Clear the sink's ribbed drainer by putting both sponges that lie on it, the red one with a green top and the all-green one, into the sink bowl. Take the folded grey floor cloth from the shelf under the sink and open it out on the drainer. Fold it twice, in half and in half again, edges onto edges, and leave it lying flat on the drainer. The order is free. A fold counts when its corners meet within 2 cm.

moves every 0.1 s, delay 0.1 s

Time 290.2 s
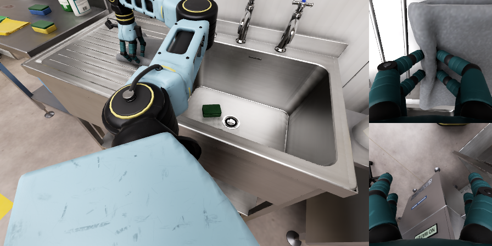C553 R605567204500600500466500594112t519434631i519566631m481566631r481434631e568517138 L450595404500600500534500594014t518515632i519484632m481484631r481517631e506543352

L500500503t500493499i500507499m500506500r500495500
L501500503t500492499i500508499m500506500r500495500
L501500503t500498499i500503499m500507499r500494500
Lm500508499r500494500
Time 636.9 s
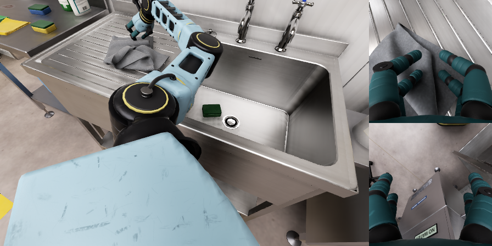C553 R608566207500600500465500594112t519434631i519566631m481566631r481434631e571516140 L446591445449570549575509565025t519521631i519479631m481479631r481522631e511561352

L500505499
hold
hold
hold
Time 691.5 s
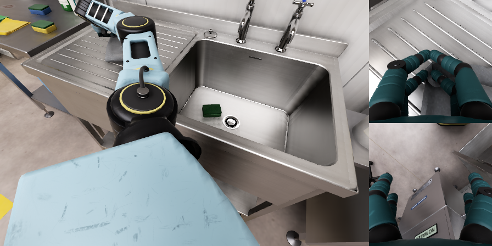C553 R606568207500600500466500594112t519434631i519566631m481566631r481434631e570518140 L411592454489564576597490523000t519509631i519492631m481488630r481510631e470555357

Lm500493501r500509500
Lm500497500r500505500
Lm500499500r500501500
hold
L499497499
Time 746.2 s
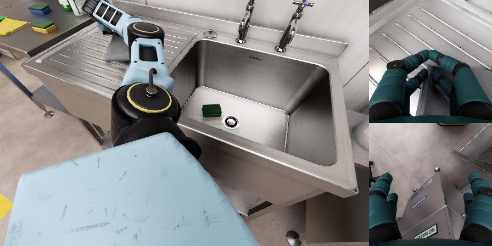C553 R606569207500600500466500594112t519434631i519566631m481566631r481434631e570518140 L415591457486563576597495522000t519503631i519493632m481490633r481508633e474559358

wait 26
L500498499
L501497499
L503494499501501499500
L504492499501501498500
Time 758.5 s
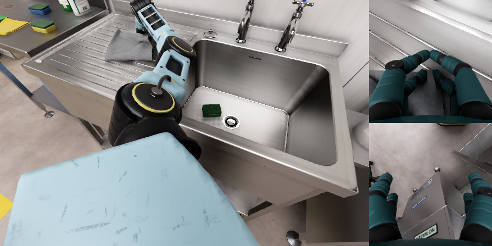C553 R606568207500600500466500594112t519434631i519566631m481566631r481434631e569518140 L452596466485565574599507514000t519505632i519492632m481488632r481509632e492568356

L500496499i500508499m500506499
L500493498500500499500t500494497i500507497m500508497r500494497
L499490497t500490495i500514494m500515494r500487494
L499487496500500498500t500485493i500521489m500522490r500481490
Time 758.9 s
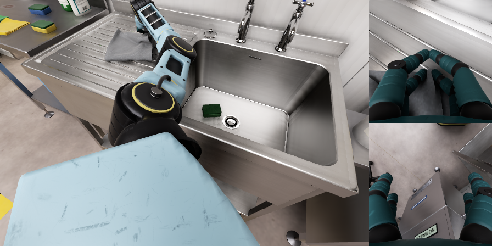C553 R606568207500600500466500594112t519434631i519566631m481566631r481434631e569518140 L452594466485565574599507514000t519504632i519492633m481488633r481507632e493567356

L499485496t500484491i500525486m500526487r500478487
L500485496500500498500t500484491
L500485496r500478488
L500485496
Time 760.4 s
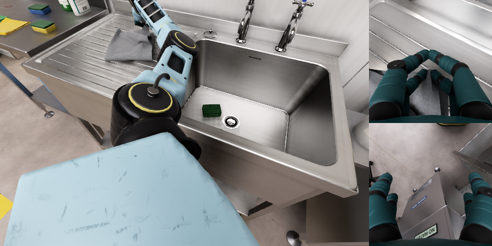C553 R606568207500600500466500594112t519434631i519566631m481566631r481434631e569518140 L453586464487565575599503514000t519502632i519492633m481489633r481506632e494564357

L505499496499502498500
L506502496499502498500
L506505497
L504508498
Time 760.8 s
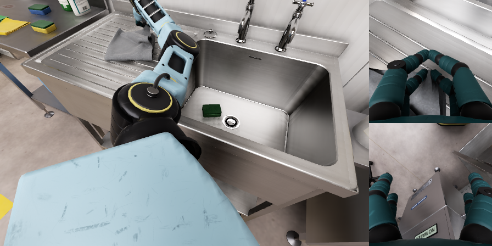C553 R606568207500600500466500594112t519434631i519566631m481566631r481434631e569518140 L455587464490567574599502512000t519502632i519492633m481489633r481506632e495564356

L502509499500501499500
L501509499500501499500
L501508499500502499500
L500507499500501499500
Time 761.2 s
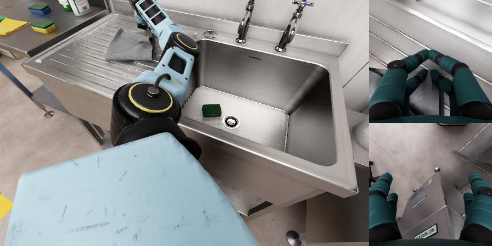C554 R606568204500600500466500594112t519434631i519566631m481566631r481434631e569518137 L456589460491567574599501511000t519502632i519492633m481489633r481506632e496565353

L500504499500501499500
hold
hold
hold
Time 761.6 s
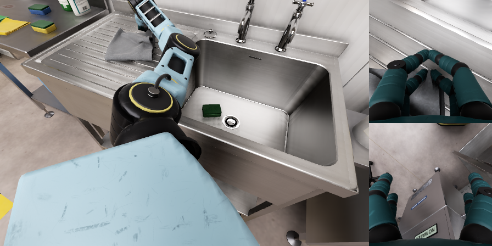C554 R606568204500600500466500594112t519434631i519566631m481566631r481434631e569518137 L456591460493567574600500510000t519502632i519492633m481489633r481506632e495565353

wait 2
Lt500485492i500524487
Lt500493495i500516491m500517491r500486492
Lt500507498i500499496m500502496r500502497
Lt500517499i500488498m500491498r500513499
Lt500516500i500486500m500490499r500515500
Li500488501m500490500r500514501
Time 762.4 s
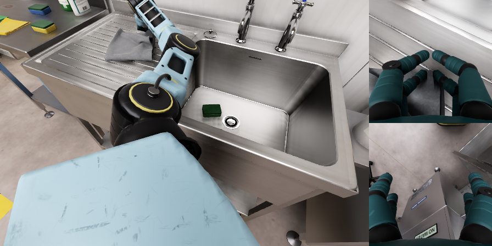C553 R606568207500600500466500594112t519434631i519566631m481566631r481434631e569518140 L456591464493567574599500510015t519517631i519485631m481483631r481516631e495566356

Li500494500m500495500r500506500
Lm500499500r500501500
hold
L499497498
L500494498
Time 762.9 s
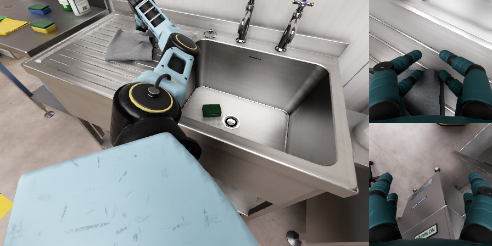C553 R606568207500600500466500594112t519434631i519566631m481566631r481434631e569518140 L456591464493567574599500510026t519521631i519479631m481479631r481521631e495566356

L500487498
L501482497t500503500i500497500m500497500r500503500
L501479494500499500500
L502479490499498500500t500505500i500495500m500494500r500505500
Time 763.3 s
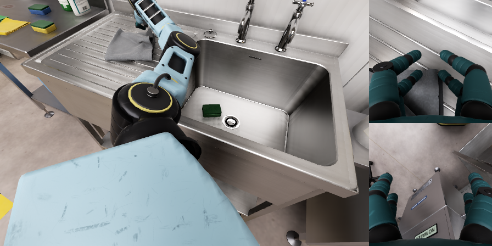C554 R606568204500600500466500594112t519434631i519566631m481566631r481434631e569518137 L456586460492567574599500510030t519523631i519477631m481477631r481523631e496563353

L504482486499497500500t500507500i500493500m500493500r500507500
L505484483498496499500t500505500i500495500m500495500r500505500
L506486480498496499500t500509500i500490500m500490500r500510500
L506487479497496499500t500505500i500495500m500495500r500505500
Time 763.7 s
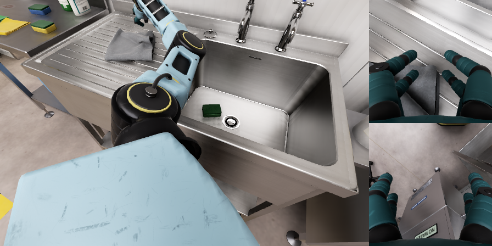C553 R606568207500600500466500594112t519434631i519566631m481566631r481434631e569518140 L457582459490568572599500514044t519530631i519470631m481470631r481530631e501564355

L506488479497496500500t500513500i500487500m500487500r500513500
L505489480498496500500t500510500
L504491483498497500500
L503493488
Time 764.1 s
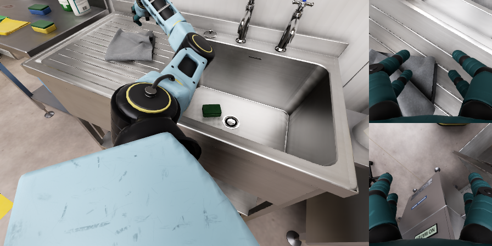C553 R606568207500600500466500594112t519434631i519566631m481566631r481434631e569518140 L459579453487570570598500518067t519542631i519459631m481459631r481541631e506565354

L501496492499498500500
hold
hold
hold
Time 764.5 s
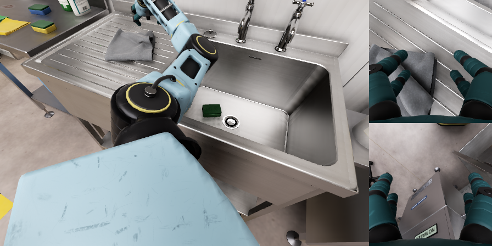C553 R605567204500600500466500594112t519434631i519566631m481566631r481434631e568517137 L460576449486571569598500519069t519543631i519458631m481458631r481542631e507563351

hold
L501499496500499500500t500498500i500504500m500504500r500497500
L504498492501497500500t500493500i500511500m500511500r500490500
L508498485502494500500t500497500i500505500m500505500r500496500
L512498478503490501500t500492499i500511499m500511499r500489499
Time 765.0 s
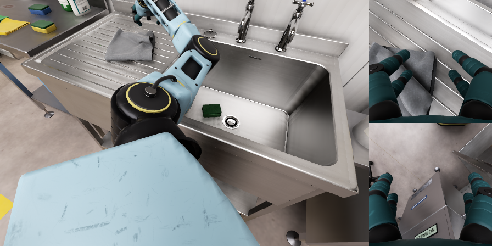C553 R606568207500600500466500594112t519434631i519566631m481566631r481434631e569518140 L461578449484570570598500522058t519539631i519464631m481464631r481537631e510566352

L514499472504487501500t500499500i500498500m500498500r500501500
L516499468504485501500
L517500467504485501500e530523473
L517501467504485502500
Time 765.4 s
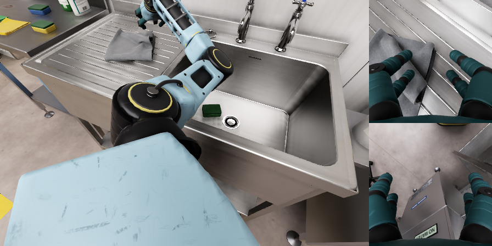C553 R605567204500600500466500594112t519434631i519566631m481566631r481434631e568517137 L466576438474567570594499535057t519537631i519463631m481463631r481537631e520570342

L516504469504485502500t500501500
L514508471504484502500
L513511474503484502500
L512513475503485503500
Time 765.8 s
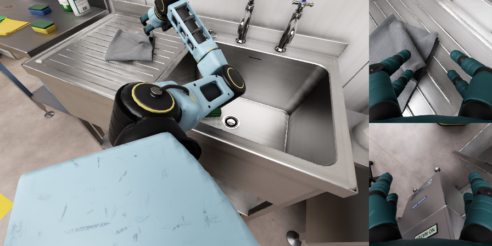C553 R605567204500600500466500594112t519434631i519566631m481566631r481434631e568517138 L470578429462563568587499550059t519538631i519463631m481462631r481537631e527577333

L512513476503486503500
L511513478503487502500
L509510482502489502500
L506508487501492501500
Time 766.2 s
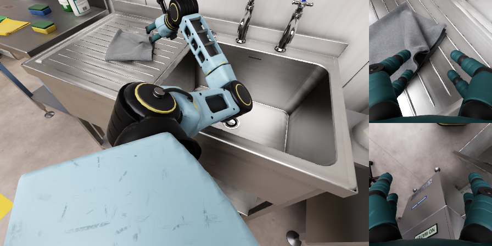C553 R605567204500600500466500594112t519434631i519566631m481566631r481434631e568517138 L474582422451560564579499561059t519538631i519462631m481462631r481537631e531583326

L503504492500495501500
hold
hold
hold
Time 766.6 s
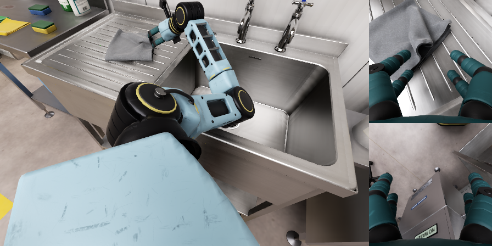C553 R605567204500600500466500594112t519434631i519566631m481566631r481434631e568517138 L475583420448559562576500565059t519538631i519462631m481462631r481537631e531584324

hold
L498498501499502500500t500499500i500501500m500501500r500499500
L496495504498505500500t500496500i500504500m500504500r500496500
L493491509497510500500i500506499m500506499r500494499
L490486513495516501500t500496500i500504500m500504500r500496500
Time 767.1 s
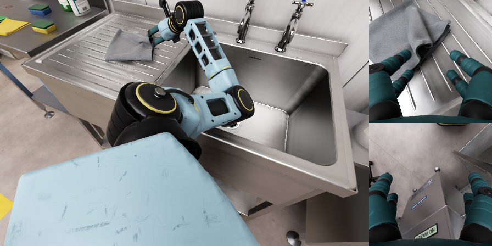C553 R605567204500600500466500594112t519434631i519566631m481566631r481434631e568517138 L474582422450560563579501562053t519535631i519465631m481465631r481535631e531583325

L488483517493520501500i500501500m500501500r500499500
L486481518492522502500t500495499i500506499m500506499r500494499
L486484518492523503500t500495500i500505500m500505500r500495500
L486487515493523504500t500495500i500505500m500505500r500495500
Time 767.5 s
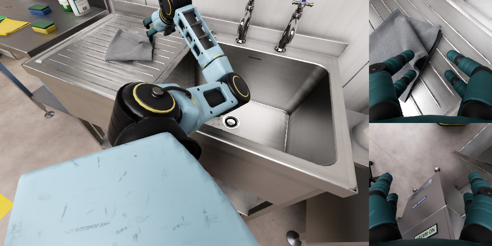C553 R605567204500600500466500594112t519434631i519566631m481566631r481434631e568517137 L471577427463565567590508543043t519530631i519470631m481470631r481530631e527577334

L487492512494524506500t500495500i500504500m500504500r500495500
L488496509495523508500t500495500i500504500m500504500r500495500
L489499507495523509500t500499500i500501500m500501500r500499500
L490500507495523510500t500496499i500507499m500507499r500494499
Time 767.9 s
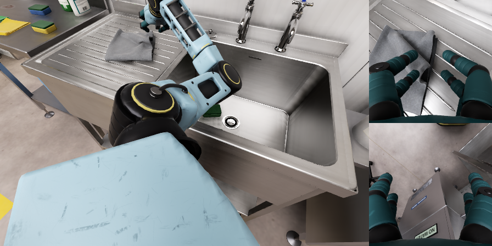C553 R605567204500600500466500594112t519434631i519566631m481566631r481434631e568517137 L468576431475567570597517518034t519525631i519474631m481474631r481525631e522575339

L490502506495523510500t500496500i500504500m500504500r500496500
L490503505496522509500i500504500m500504500r500496500
L491505504496519508500t500498500i500503500m500503500r500497500
L493506503497515506500t500493498i500511497m500511497r500489497
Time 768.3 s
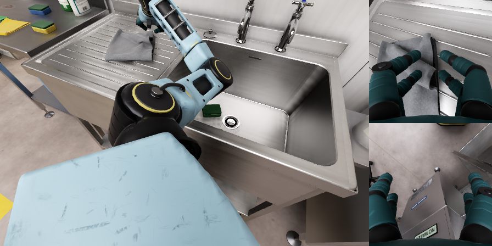C553 R605567204500600500466500594112t519434631i519566631m481566631r481434631e568517137 L465577433485569571596527494026t519521631i519479630m481479630r481521631e517575343

L494507502498510504500t500498500i500502500m500502500r500497500
L496509501t500501501i500498501m500498501r500502501
L497510500
L498511499
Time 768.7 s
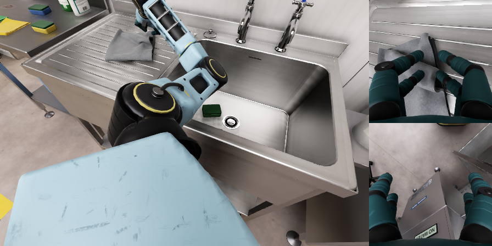C553 R605567204500600500466500594112t519434631i519566631m481566631r481434631e568517137 L464580434489570571594531485023t519520631i519481631m481481631r481519631e515575344

L499511499
L499511499
L499511499
L499510499
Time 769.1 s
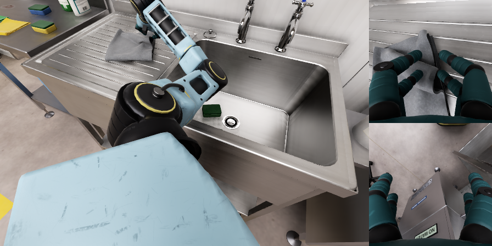C553 R605567204500600500466500594112t519434631i519566631m481566631r481434631e568517137 L464583434489570571594531485024t519520631i519480631m481480631r481520631e515577343

L499508499
L500505499
L500503499
hold
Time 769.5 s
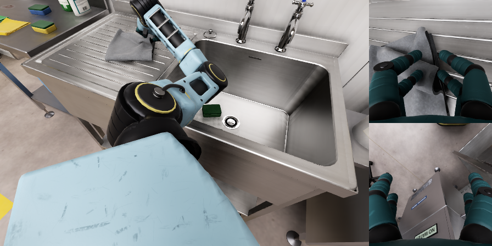C553 R605567204500600500466500594112t519434631i519566631m481566631r481434631e568517137 L464586434489570571594531485024t519520631i519480631m481480631r481520631e515578342

hold
hold
L500500498501500505500
L500500497502499509500
L501501496502499513500
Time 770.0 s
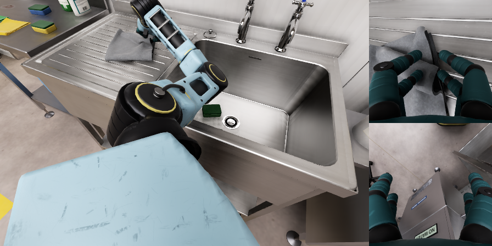C553 R605567204500600500466500594112t519434631i519566631m481566631r481434631e568517137 L464586434487569571593533485024t519520631i519480631m481479631r481520631e516579341

L502501496502498513500
L501501497502499510500
hold
hold
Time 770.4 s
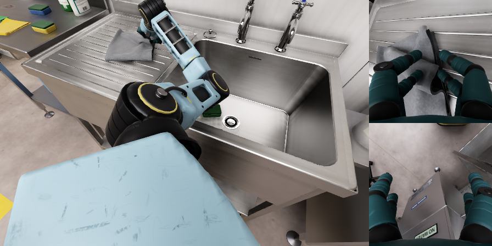C553 R605567204500600500466500594112t519434631i519566631m481566631r481434631e568517138 L464587433478565572589545487024t519520631i519480631m481479631r481520631e517583338

hold
L500499499
hold
L499499499
L496498499
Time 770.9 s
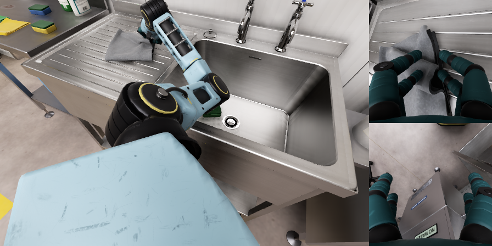C553 R605567204500600500466500594112t519434631i519566631m481566631r481434631e568517137 L464587433477565573588546487024t519520631i519480631m481479631r481520631e517584338

L494496500t500494500i500505500m500505500r500495500
L494496500
Lt500494500r500495500
Lt500494500i500505500m500505500r500495500
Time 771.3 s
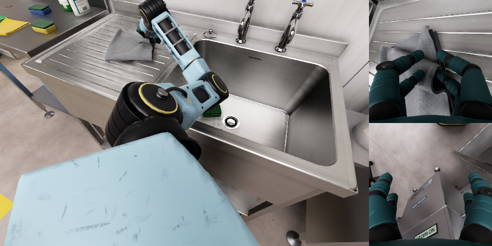C553 R605567204500600500466500594112t519434631i519566631m481566631r481434631e568517137 L463586434477565573588546487014t519515631i519484631m481484631r481516631e516583338

Lt500494500i500504500m500505500r500495500
Lt500494500i500505500r500495500
Lt500494500i500505500m500505500r500495500
Lt500494500i500505500m500505500r500495500
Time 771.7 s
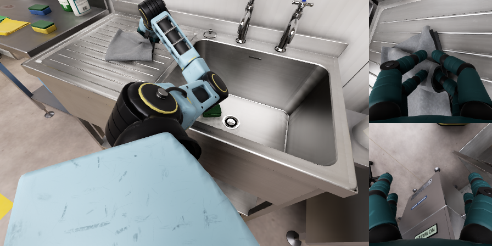C553 R605567204500600500466500594112t519434631i519566631m481566631r481434631e568517137 L463586434477565573588546487002t519507631i519489631m481489631r481510631e516583338

Lt500494500i500505500m500505500r500495500
L499497499499500499500t500495500i500505500m500505500r500494500
L498494500499500497500t500496499i500506499m500506499r500494499
L498489501499499494500i500507499m500507499r500492499
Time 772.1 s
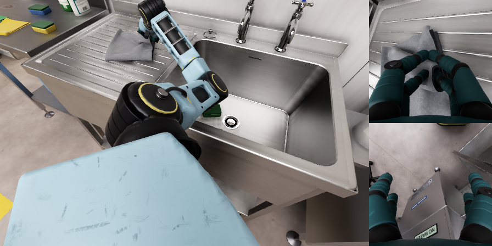C553 R605567204500600500466500594112t519434631i519566631m481566631r481434631e568517137 L462585434477565572588545487000t519504632i519491632m481490632r481508633e516583339

L497485502499499491500i500508499m500503499r500496499
L497481503499499489500i500508499
L496479503498499488500t500495498i500506497m500507497r500492497
L494478503498499488500t500490496i500512494m500514495r500486494
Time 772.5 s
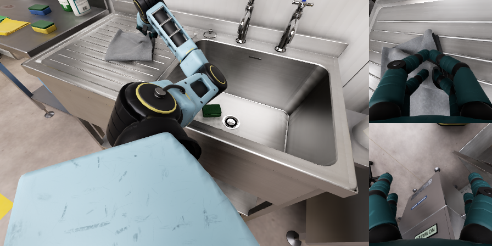C553 R605567204500600500466500594112t519434631i519566631m481566631r481434631e568517137 L462581435483569571593535487000t519504633i519492633m481490633r481508633e514577343

L491478503498499488500t500486493i500519490m500520491r500479490
L488479502498498488500t500484491i500523487m500524487r500476486
L486479502498498488500t500484491m500524487r500475486
L484480501498498488500
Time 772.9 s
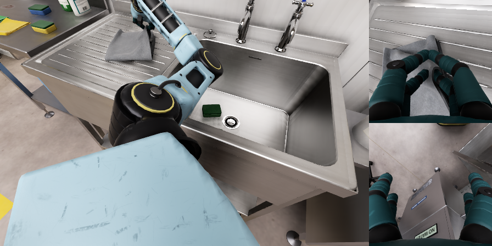C553 R605567204500600500466500594112t519434631i519566631m481566631r481434631e568517137 L459574436491572569597523489000t519502632i519492633m481491633r481507633e510569348

L484481501498498489500
L487485501499498491500
L490489500499498493500
hold
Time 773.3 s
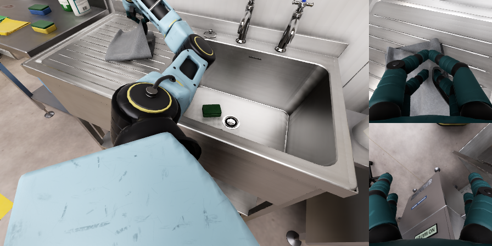C553 R606569207500600500466500594112t519434631i519566631m481566631r481434631e569518140 L454571439497574567599512491000t519502632i519492633m481491632r481507633e505565354

L497496499
hold
hold
hold
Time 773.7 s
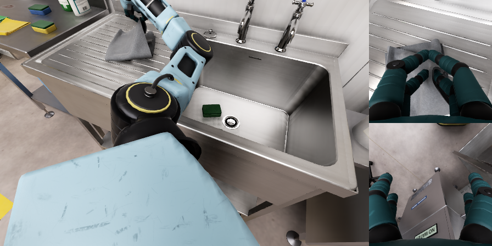C553 R606569207500600500466500594112t519434631i519566631m481566631r481434631e569518140 L454571439498574567599510491000t519502632i519492633m481491632r481507633e504564355

hold
hold
hold
hold
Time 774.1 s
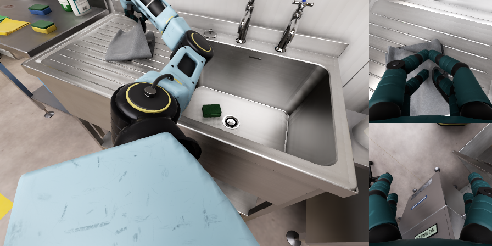C553 R606569207500600500466500594112t519434631i519566631m481566631r481434631e569518140 L454570439498574567599510491000t519502632i519492633m481491632r481507633e504564355

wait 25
L501499500
L503500501501499501500
L507503503501498502500
L510505505501498504500
L513507507501497505500
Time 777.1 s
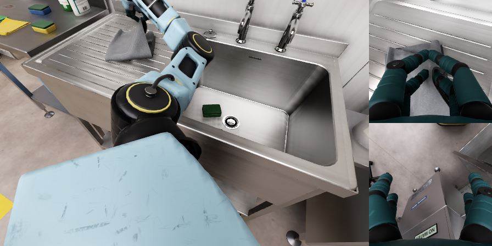C553 R606569207500600500466500594112t519434631i519566631m481566631r481434631e569518140 L456571440496574567599512493000t519502632i519492633m481491632r481507633e505565354

L514508508501496506500
L514510508501496505500
L512511507501497505500
L510511507501497504500
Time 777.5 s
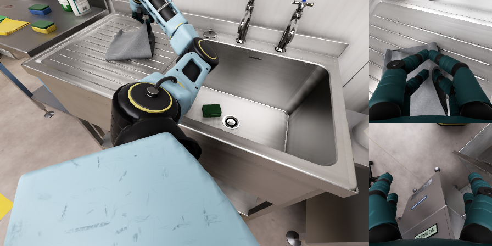C553 R606567204500600500466500594112t519434631i519566631m481566631r481434631e568517137 L460573441489573568598518496000t519502632i519492633m481491632r481507633e508566350

L509511506501497504500
L508511505501497504500
L507510504501497504500
L505507503501498503500
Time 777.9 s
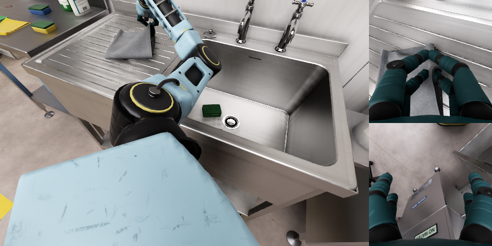C553 R606569207500600500466500594112t519434631i519566631m481566631r481434631e569518140 L462578445483572568597522500000t519502632i519492633m481491632r481507633e510571350

L504505502
L502503501501499501500
L501501500
hold
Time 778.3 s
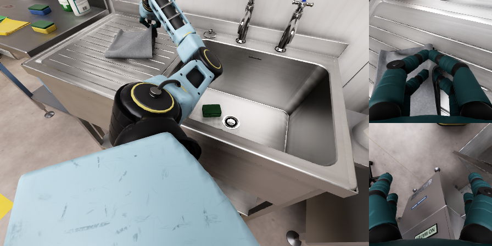C553 R605567204500600500466500594112t519434631i519566631m481566631r481434631e568517137 L464578444482571568597524501000t519502632i519492633m481491632r481507633e511570347

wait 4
L499500498
L498502497
L498505496500501499500
L497507494
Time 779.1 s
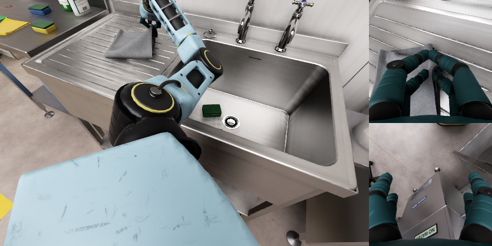C553 R605567204500600500466500594112t519434631i519566631m481566631r481434631e568517137 L464579443482571568597524501000t519502632i519492633m481491632r481507633e511571347

L496508491500502498500
L495508489500502498500
L494507487500502498500
L494505486500502498500
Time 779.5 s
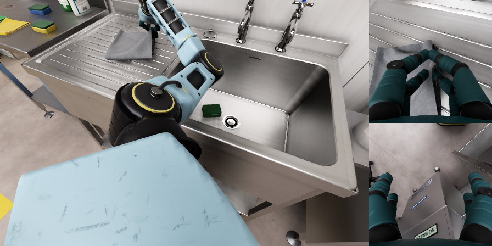C553 R605567204500600500466500594112t519434631i519566631m481566631r481434631e568517137 L463581441484571569597522499000t519502632i519492633m481491632r481507633e512573346

L493503485500502498500
L493503485499502498500
L494503486499502498500
L494504486499502498500
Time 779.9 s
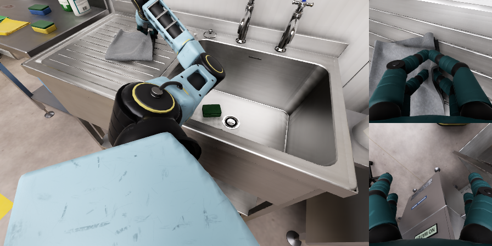C553 R605567204500600500466500594112t519434631i519566631m481566631r481434631e568517137 L461583437487571569598520497000t519502632i519492633m481491632r481507633e513574345

L493505487500502498500
L494505488500502498500
L494504490
L496503492
